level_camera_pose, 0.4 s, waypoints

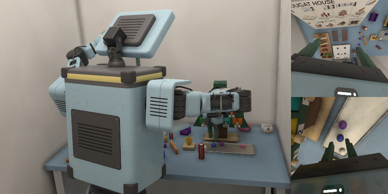R 303 707 1540, 0 100 0, 47 0 -88, 34. L -120 350 1783, 0 100 0, 83 0 -55, 110. Base. Camera 765, -2 28 96, 100 8 0
R576677635500600500547500412034 L470587696500600500583500445110 B500500500

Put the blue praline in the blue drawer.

R576687634500600500547500412034 L470588696
